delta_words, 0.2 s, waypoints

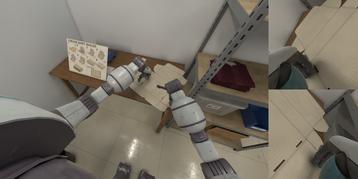R 313 725 433, 11 97 -23, 62 12 77, 73, tips 22 11 153, 29 104 155, 6 105 154. L 82 725 666, -25 96 11, -76 -12 -63, 75, tips 22 -11 154, 31 -107 155, 6 -105 155. Base. Camera 756, 0 80 59, 100 0 0

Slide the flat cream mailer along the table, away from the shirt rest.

R right 18 up 14 away 5 tipleft 2 open 1t500500500i502501500m500500500 L left 2 up 15 away 24 tipnear 1 close 2t500500500i502503500m500500500 B500500500
